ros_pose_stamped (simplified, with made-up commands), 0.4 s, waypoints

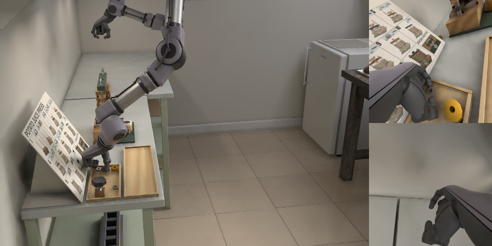R 531 -424 329, 1 2 -100, 93 -37 0, 16, tips 16 25 108, 23 68 110, 5 43 74, -11 40 66, -27 38 59. L 310 467 8, 0 0 -100, -91 41 0, 13, tips 16 -27 108, 23 -66 110, 5 -43 74, -11 -40 66, -27 -38 60. Base. Camera -171 1816 757, 11 -92 -37, -99 -11 -2
right_pose: {position: {x: 0.5312, y: -0.4243, z: 0.3289}, orientation: {x: -0.829, y: -0.559, z: -0.008, w: 0.006}}
right_gripper: {position: 0.0160}
right_thumb: {thumb_x: 0.0157, thumb_y: 0.0248, thumb_z: 0.1083}
right_index: {index_x: 0.0228, index_y: 0.0682, index_z: 0.1096}
right_middle: {middle_x: 0.0050, middle_y: 0.0434, middle_z: 0.0744}
right_ring: {ring_x: -0.0113, ring_y: 0.0401, ring_z: 0.0662}
right_little: {little_x: -0.0270, little_y: 0.0376, little_z: 0.0595}
left_pose: {position: {x: 0.3101, y: 0.4674, z: 0.0080}, orientation: {x: 0.545, y: -0.838, z: 0.002, w: 0.000}}
left_gripper: {position: 0.0132}
left_thumb: {thumb_x: 0.0156, thumb_y: -0.0266, thumb_z: 0.1081}
left_index: {index_x: 0.0226, index_y: -0.0663, index_z: 0.1101}
left_middle: {middle_x: 0.0050, middle_y: -0.0434, middle_z: 0.0743}
left_ring: {ring_x: -0.0113, ring_y: -0.0402, ring_z: 0.0659}
left_little: {little_x: -0.0270, little_y: -0.0376, little_z: 0.0595}
base: {forward: 0.0000, left: 0.0000, turn_left: 0.000}

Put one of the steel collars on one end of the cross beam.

right_pose: {position: {x: 0.5311, y: -0.4243, z: 0.3289}, orientation: {x: -0.829, y: -0.559, z: -0.008, w: 0.006}}
right_gripper: {position: 0.0162}
right_thumb: {thumb_x: 0.0157, thumb_y: 0.0246, thumb_z: 0.1084}
right_index: {index_x: 0.0226, index_y: 0.0680, index_z: 0.1097}
right_middle: {middle_x: 0.0050, middle_y: 0.0439, middle_z: 0.0739}
right_ring: {ring_x: -0.0114, ring_y: 0.0396, ring_z: 0.0658}
right_little: {little_x: -0.0271, little_y: 0.0376, little_z: 0.0594}
left_pose: {position: {x: 0.3000, y: 0.4750, z: 0.0068}, orientation: {x: 0.546, y: -0.838, z: 0.001, w: 0.001}}
left_gripper: {position: 0.0138}
left_thumb: {thumb_x: 0.0157, thumb_y: -0.0265, thumb_z: 0.1081}
left_index: {index_x: 0.0227, index_y: -0.0666, index_z: 0.1103}
left_middle: {middle_x: 0.0050, middle_y: -0.0434, middle_z: 0.0749}
left_ring: {ring_x: -0.0113, ring_y: -0.0402, ring_z: 0.0665}
left_little: {little_x: -0.0270, little_y: -0.0375, little_z: 0.0599}
base: {forward: -0.0001, left: 0.0002, turn_left: 0.000}
